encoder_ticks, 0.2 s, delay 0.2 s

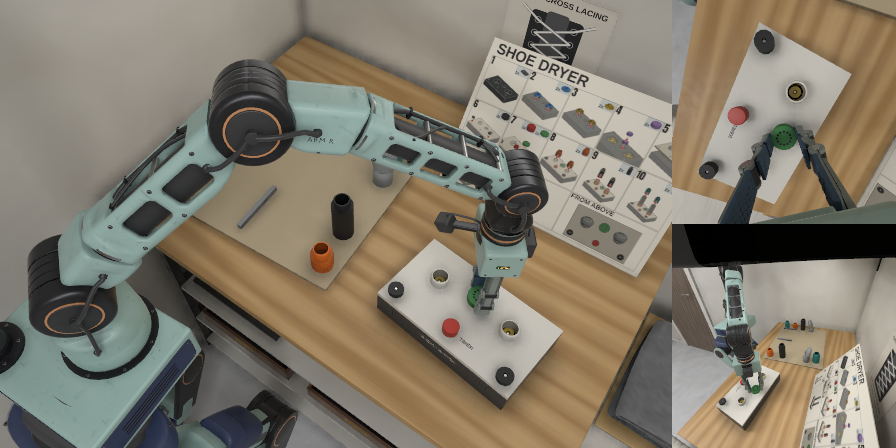R joints 40 46 -17 75 14 61 2, 411 -461 884, 0 0 -100, 88 48 0, 40. Torso joints 305. Base. Camera -115 -528 1746, 49 33 -81, 52 -86 -4
2502,2574,1850,2901,2208,2743,2075,40,305,0,0,2048

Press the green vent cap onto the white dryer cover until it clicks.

2503,2583,1852,2903,2210,2731,2074,29,304,0,0,2048
